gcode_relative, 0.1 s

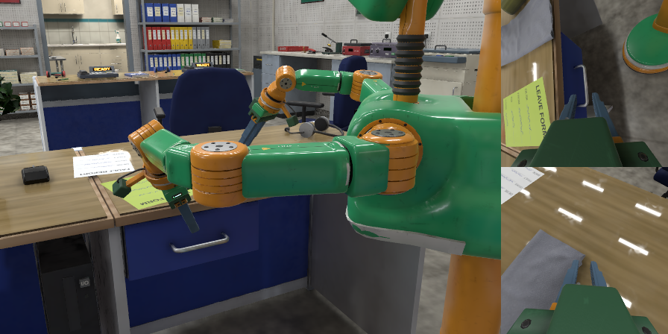R 466 -390 179, 55 -18 -81, -33 -94 -2, 23. L 436 38 124, 0 -56 -83, -64 64 -43, 30. Camera 67 771 476, 30 -91 -29, -95 -31 -1

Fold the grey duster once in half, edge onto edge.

T1 G91 G1 X-0.8 Y-2.7 Z-0.8 A-0.4 B-0.5 C0.1 S22.5
T2 G91 G1 X0.0 Y-0.6 Z0.0
